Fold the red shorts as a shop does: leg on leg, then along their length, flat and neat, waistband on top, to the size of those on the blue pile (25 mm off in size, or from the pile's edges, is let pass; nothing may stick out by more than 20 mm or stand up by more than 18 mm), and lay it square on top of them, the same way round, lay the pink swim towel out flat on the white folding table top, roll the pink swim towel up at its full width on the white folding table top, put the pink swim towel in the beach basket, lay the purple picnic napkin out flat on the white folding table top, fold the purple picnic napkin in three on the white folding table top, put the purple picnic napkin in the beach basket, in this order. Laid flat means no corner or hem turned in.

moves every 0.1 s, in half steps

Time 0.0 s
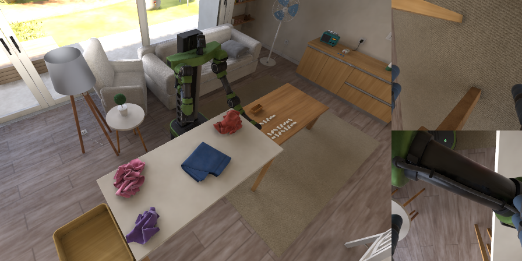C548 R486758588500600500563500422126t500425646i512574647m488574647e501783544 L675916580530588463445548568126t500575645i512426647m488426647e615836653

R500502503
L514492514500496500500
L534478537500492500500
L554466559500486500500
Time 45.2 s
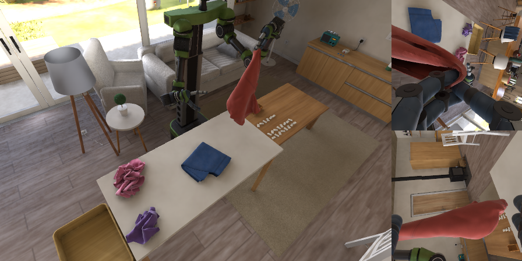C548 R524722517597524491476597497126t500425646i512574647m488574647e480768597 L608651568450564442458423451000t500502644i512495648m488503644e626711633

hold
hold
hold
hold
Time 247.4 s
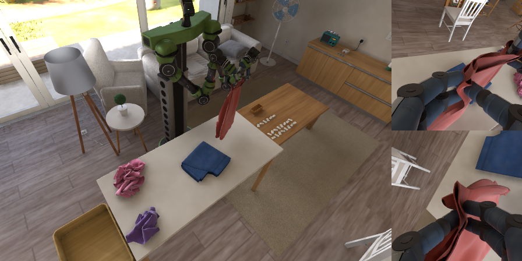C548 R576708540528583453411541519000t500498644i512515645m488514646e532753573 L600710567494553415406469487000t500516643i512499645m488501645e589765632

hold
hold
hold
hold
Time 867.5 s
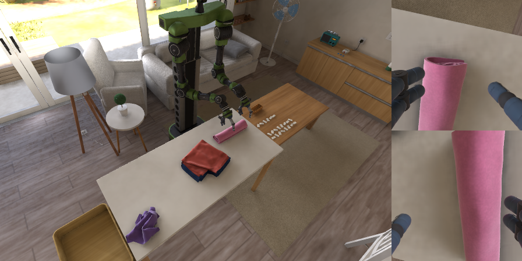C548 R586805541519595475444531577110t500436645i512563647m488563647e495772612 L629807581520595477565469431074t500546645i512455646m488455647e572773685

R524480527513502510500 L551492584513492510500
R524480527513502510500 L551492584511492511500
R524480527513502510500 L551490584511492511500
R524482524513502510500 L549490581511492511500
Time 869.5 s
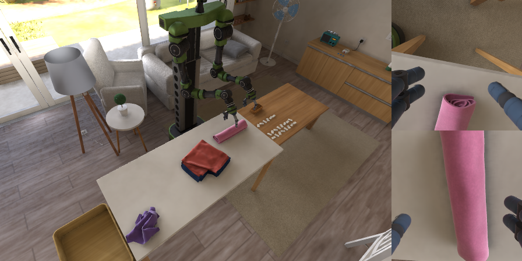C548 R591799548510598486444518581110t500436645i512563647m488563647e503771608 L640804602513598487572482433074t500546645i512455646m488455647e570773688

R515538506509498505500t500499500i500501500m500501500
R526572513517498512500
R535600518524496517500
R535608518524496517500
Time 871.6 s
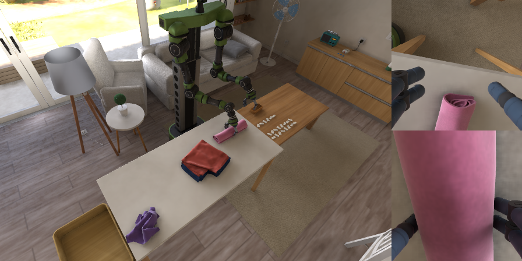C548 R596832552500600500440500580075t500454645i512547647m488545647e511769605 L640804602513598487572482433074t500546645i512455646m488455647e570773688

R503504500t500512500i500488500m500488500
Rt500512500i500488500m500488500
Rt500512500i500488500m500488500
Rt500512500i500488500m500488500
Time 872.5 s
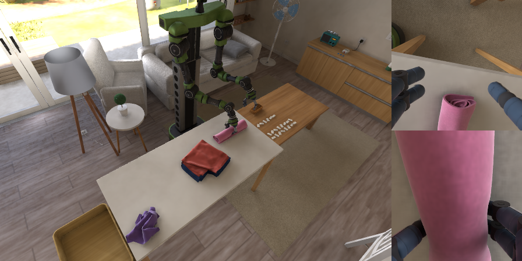C548 R596831552501600500440500580040t500472645i512529647m488528646e511769605 L640804602513598487572482433074t500546645i512455646m488455647e570773688

Rt500506499i500495499
hold
hold
Rt500503500i500496500
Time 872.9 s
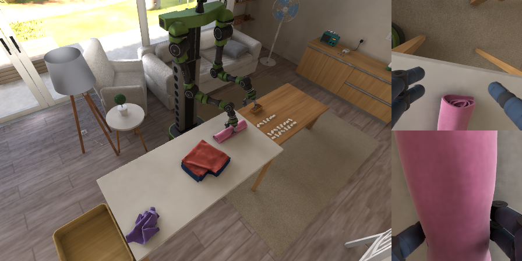C548 R596832552500600500440500580033t500476645i512527646m488525646e511769605 L640804602513598487572482433074t500546645i512455646m488455647e570773688

Rm500497500
Rm500496499
Rt500503499i500496499
Rm500496499
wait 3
R503498500
R503492500i500497500
R503486500
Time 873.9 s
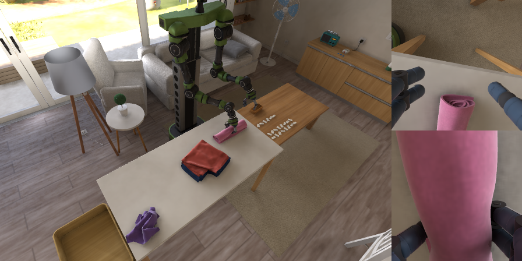C548 R596831552501600500440500580030t500477645i512525646m488524646e511769605 L640804602513598487572482433074t500546645i512455646m488455647e570773688

R503484500
R503484500
R504482499t500503500i500498500m500498500
R504476499
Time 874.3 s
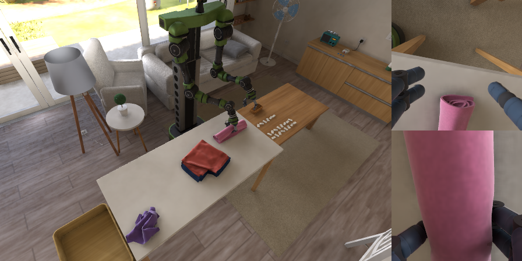C548 R596828552501600500440500580028t500478644i512524646m488522646e511769605 L640804602513598487572482433074t500546645i512455646m488455647e570773688

R504468499m500498500
R503462500t500503500i500497500m500497500
R503460500
R503460500
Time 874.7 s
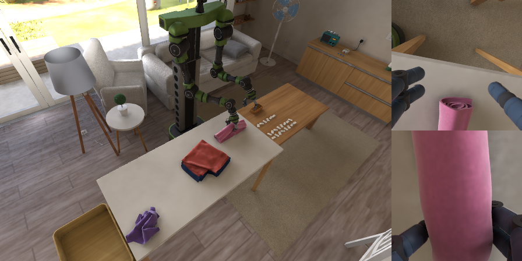C548 R596822552501600500440500580025t500479645i512523647m488521646e511769605 L640804602513598487572482433074t500546645i512455646m488455647e570773688

R503462500
R503460500
R503462500t500501500
R503474500
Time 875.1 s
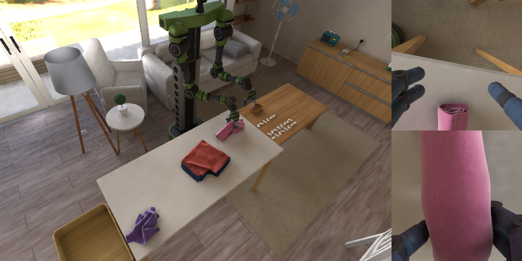C548 R596815552501600500440500580025t500479645i512522647m488521646e511769605 L640804602513598487572482433074t500546645i512455646m488455647e570773688

Ri500499500
Rm500499500
hold
R503502498t500501500
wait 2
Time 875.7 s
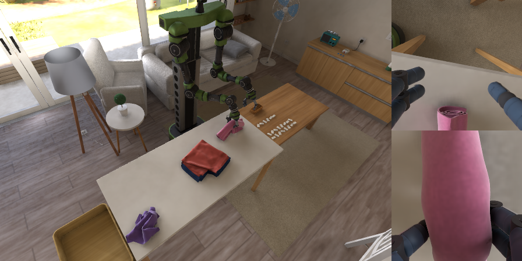C548 R596813552501600500440500580026t500479646i512522647m488521647e511769605 L640804602513598487572482433074t500546645i512455646m488455647e570773688

R503488500t500504499i500496499m500496499 L502488506501494504500
R503472500t500505498 L501470512499486508500
R503458500i500496499m500496499 L502456516499482511500
R503454500 L502450516499480511500
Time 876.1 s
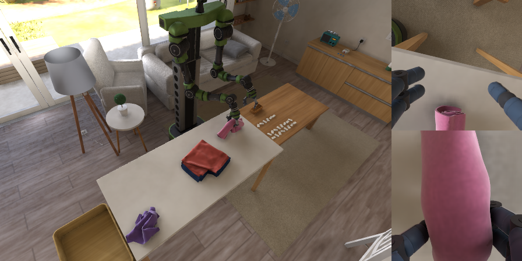C548 R596809552501600500440500580023t500481645i512521647m488520646e512769604 L640800604510599487576484437074t500546645i512455646m488455647e571773687

R503452500 L501450517497480512500
R503452500 L501448517497480512500
R504452499 L502448519497480512500
R504454499 L502450516497480512500
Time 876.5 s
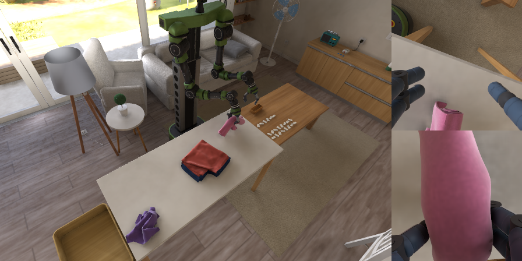C548 R596801552501600500440500580022t500481645i512521647m488519646e513768604 L639791606505599486584488446074t500546645i512455646m488455647e573773685

R503458500 L498452514496482511500
R503462500 L496452511494484512500
R501464502 L493452511493486511500
R501466502 L491452512493486511500
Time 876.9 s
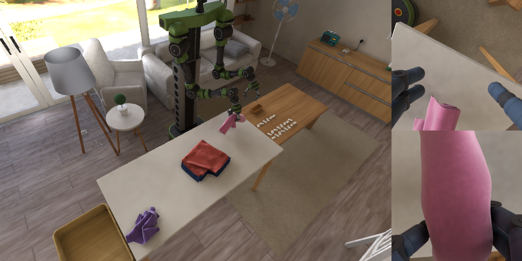C548 R596795552501600500440500580022t500481645i512521647m488519646e515767603 L639784608501599484588492454074t500546645i512455646m488455647e575773683

R502466503 L491452512492486509500
R502468503 L493452511490486510500
R502466503 L493454511490486510500
R500466503 L492454509490486510500
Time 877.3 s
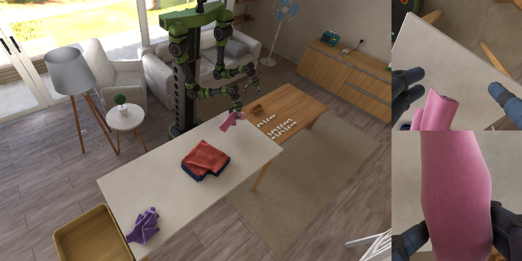C548 R596788552501600500440500580022t500481645i512521647m488519646e516767602 L636774610497598478593495463074t500546645i512455646m488455647e576773681

R501468502 L490454510492486509500
R501468502 L490454510490486510500
R501468502 L490454510490486510500
R502468503 L493456511493488511500
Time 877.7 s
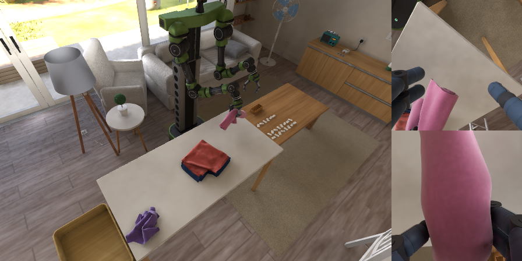C548 R595782553501600500440500580022t500481645i512521647m488519646e518766602 L634766612494596472596497471074t500546645i512455646m488455647e579772679

R502478503 L496470508496492508500
hold
hold
L503502500
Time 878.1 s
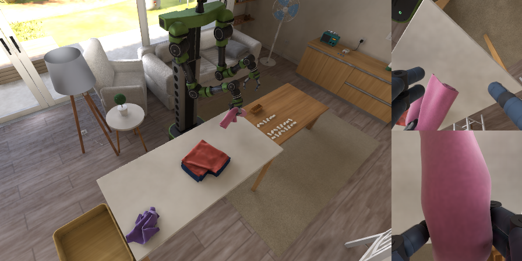C548 R595779553500600500440500580022t500481645i512521647m488519646e519766601 L633762612492595470597500474074t500546645i512455646m488455647e581772678

L503504500500500500500
hold
hold
hold
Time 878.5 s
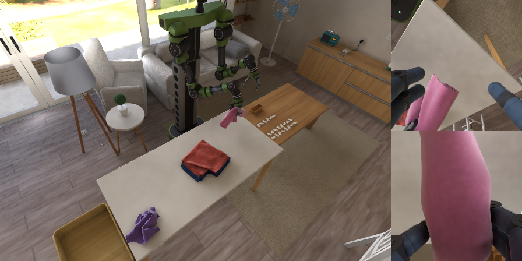C548 R595779553500600500440500580022t500481645i512521647m488519646e519766601 L633762612492595470597500474074t500546645i512455646m488455647e581772678

R503500498
hold
hold
hold
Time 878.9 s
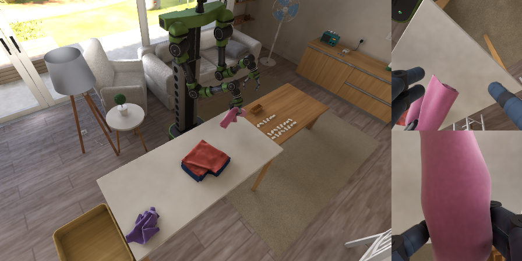C548 R595779553500600500440500580022t500481645i512521647m488519646e519766601 L633762612492595470597500474074t500546645i512455646m488455647e580772678

hold
hold
hold
hold
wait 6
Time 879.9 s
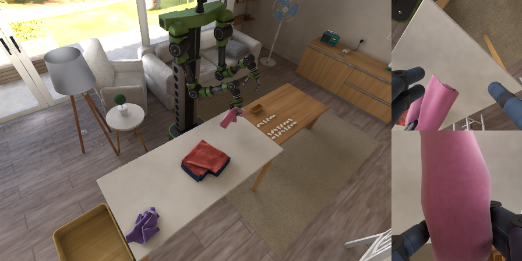C548 R595779553500600500440500580022t500481645i512521647m488519646e519766601 L633762612492595470597500474074t500546645i512455646m488455647e580772678

R494488489500508500500
R484470477500514500500
R477456467500520500500
R473452463501522502500
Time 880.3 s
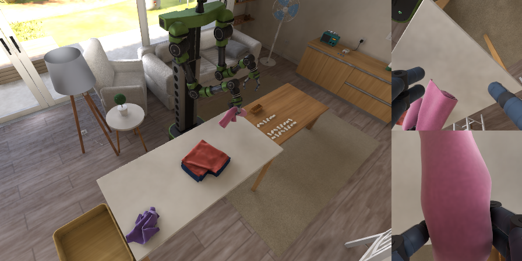C548 R592774550501600500446500584022t500481645i512521647m488519646e520765600 L633762612492595470597500474074t500546645i512455646m488455647e581772678

R473452463501522502500
R472454461501522502500i500497499
R466468450498526501500
R457484442498532501500
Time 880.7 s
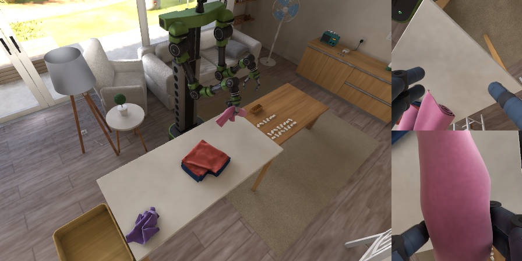C548 R587767543501600500458500591022t500481645i512521646m488519646e522763596 L633762612492595470597500474074t500546645i512455646m488455647e580772678

R451494434500536500500
R447498430500538500500
R447498430501538502500
R447500430500538503500
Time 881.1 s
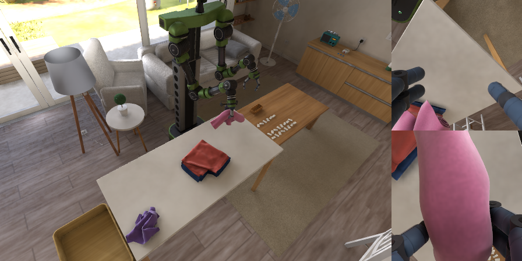C548 R579766533501600500475500597022t500481645i512521646m488519646e521763592 L633762612492595470597500474074t500546645i512455646m488455647e580772678

R447500430500538503500
R446500428498538501500
R446500428500538500500
R449500428500538500500
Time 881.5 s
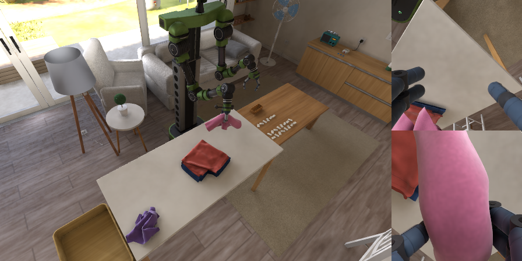C548 R568766520501600500499500600022t500481645i512521646m488519646e520761587 L633762612492595470597500474074t500546645i512455646m488455647e580772678

R447500430500538500500
R447502430498538501500
R447500430498538501500
R447500430498538501500
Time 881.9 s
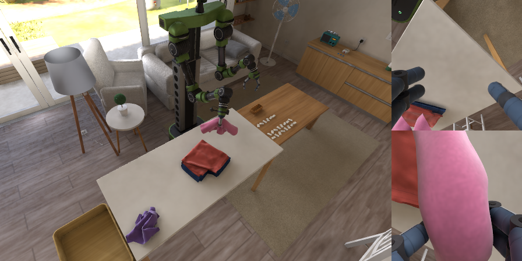C548 R559765509501600500520500598022t500481645i512521646m488519646e519760581 L633762612492595470597500474074t500546645i512455646m488455647e580772678

R447498430500538500500
R447500430501538502500
R447498430501538502500
R447500430498538501500
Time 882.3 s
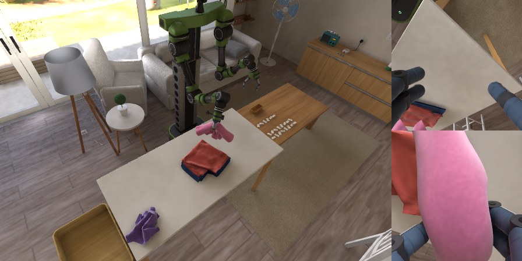C548 R551765499501600501537499593022t500481645i512521646m488519646e518757575 L633762612492595470597500474074t500546645i512455646m488455647e580772678

R447500430498538501500
R447500430498538501500
R448498431500538500500
R447498430500538500500
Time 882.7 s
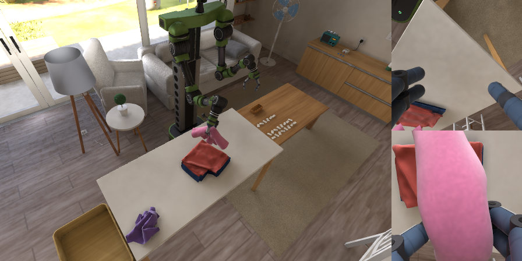C548 R541765486501600500558499581022t500481645i512520646m488519646e517753567 L633762612492595470597500474074t500546645i512455646m488455647e580772678

R447498430500538500500
R447500430498538501500
R447500430498538501500
R449500436498536501500
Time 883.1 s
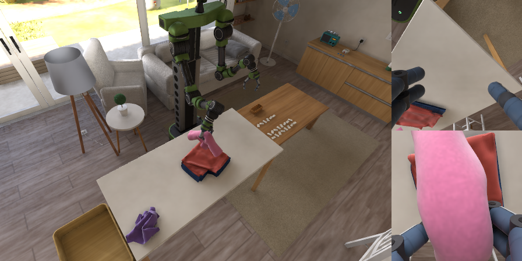C548 R532764474501600500574499567022t500481645i512520646m488519646e515748559 L633762612492595470597500474074t500546645i512455646m488455647e580772678

R463500453498526501500
hold
hold
R502500499500502500500
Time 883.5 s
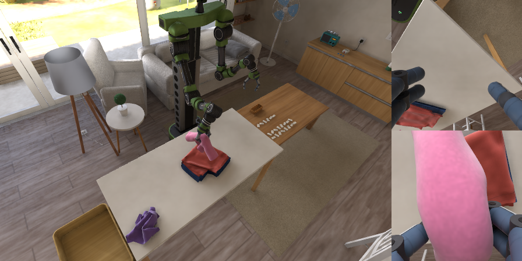C548 R528764470500600500580500560022t500481645i512520646m488519646e514744555 L633762612492595470597500474074t500546645i512455646m488455647e580772678

hold
hold
hold
B500499500
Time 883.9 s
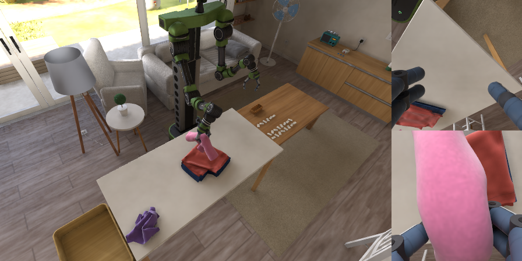C548 R528764470501600500580499560022t500481645i512520646m488519646e514744555 L633762612492595470597500474074t500546645i512455646m488455647e580772678

B503492500
B508481500
B514467500
L506504495 B519454499
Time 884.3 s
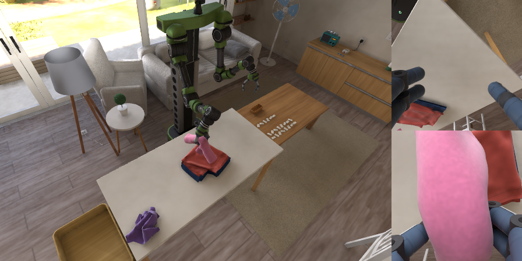C548 R525764461501600500580500560022t500481644i512520646m488519646e511744549 L629762604492595470597500474074t500546645i512455646m488455647e578772672

B522444499
B524439499
B524439499
B523443498
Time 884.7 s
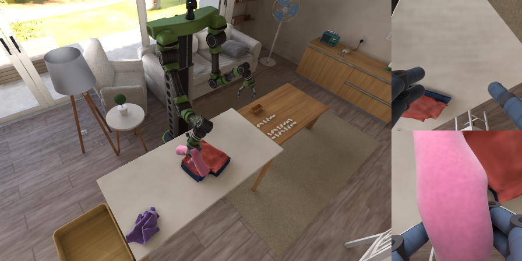C548 R511765437501600500580499560022t500481644i512520646m488519646e499744527 L616762580492595470597500474074t500546645i512455646m488455647e565772649

B520449499
B517458500
B513470500
B508483499
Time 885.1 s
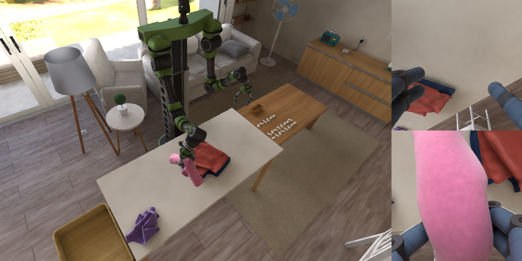C548 R503765422501600500580499560022t500481644i512520646m488519646e490745510 L607762564492595470597500474074t500546645i512455646m488455647e556772632

B503493500
B500494500
B499488500
B499479500
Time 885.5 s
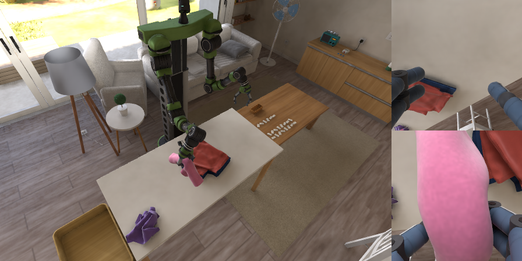C548 R501763422500600500580500560022t500481644i512520646m488519646e487745507 L606762564492595470597500474074t500546645i512455646m488455647e553772629

B500471500
B501463500
B501457500
B500452500
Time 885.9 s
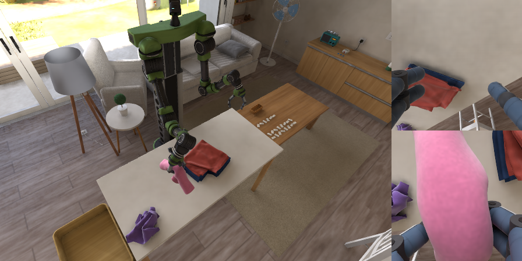C548 R487765409501600500580499560022t500481644i512520646m488519646e475744497 L592762551492595470597500474074t500546645i512455646m488455647e542772620

B499447500
B500443500
B500441501
B500439501
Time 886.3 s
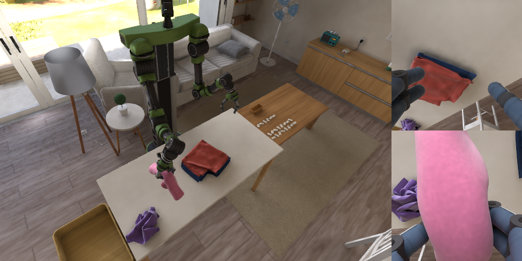C548 R474763400500600499580501560022t500481644i512520646m488519646e456744482 L579763542491595469597501474074t500546645i512455646m488455647e524772604

B500435500
B500433499
B500434500
B500436500
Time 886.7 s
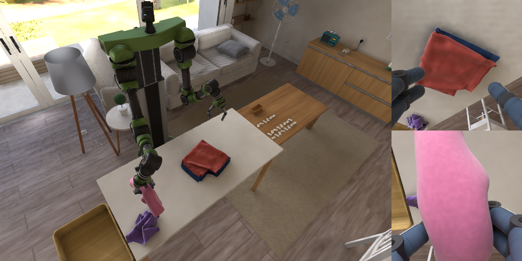C548 R446765377501600501580499560021t500481644i512520646m488519646e433744464 L551762519492595471597500474074t500546645i512455646m488455647e502772587

B500439500
L509502508 B500443500
B500448500
B500452500
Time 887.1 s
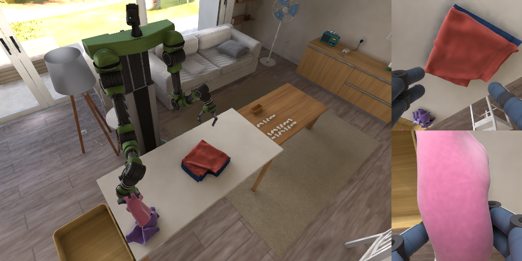C548 R429765363501600500580499560021t500481644i512520646m488519646e415744449 L534762505492595470597500474074t500546645i512455646m488455647e484772572

B500457500
B500463500
B500470500
B500478500
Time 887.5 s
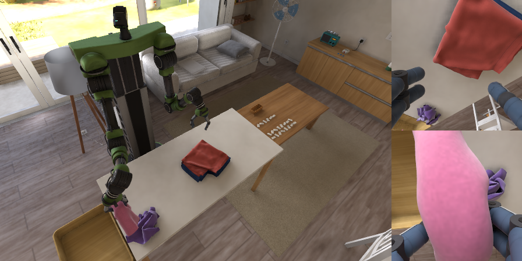C548 R417765354501600500580499560021t500481644i512520646m488519646e402744439 L522762496492595470597500474074t500546645i512455646m488455647e471772561

B500486500
B500493500
B499493500
B497485500
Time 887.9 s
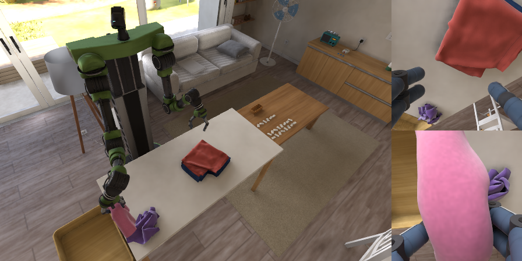C548 R415765352500600500580500560021t500481644i512520646m488519646e399744436 L520762494492595470597500474074t500546645i512455646m488455647e467772559

B495473501
B493461501
B492450500
B491443499
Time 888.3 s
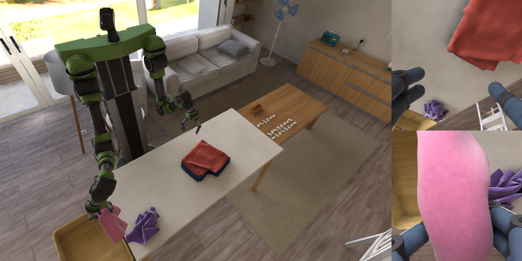C548 R399764343500600500580500560021t500481644i512520646m488519646e385744428 L504762486492595470597500474074t500546645i512455646m488455647e454772551

B490440500
B489439501
B489441501
B491446500
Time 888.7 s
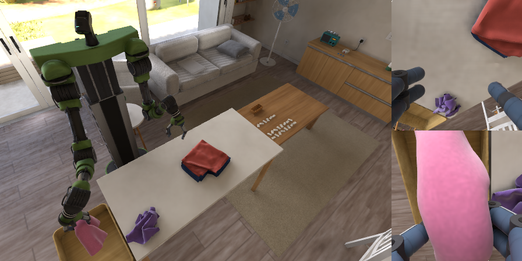C548 R379765332501600500580499560021t500481644i512520646m488519646e363744416 L484762474492595470597500474074t500546645i512455646m488455647e432772539

B492454500
B494464500
B496476500
L502502506498500501500 B498487499
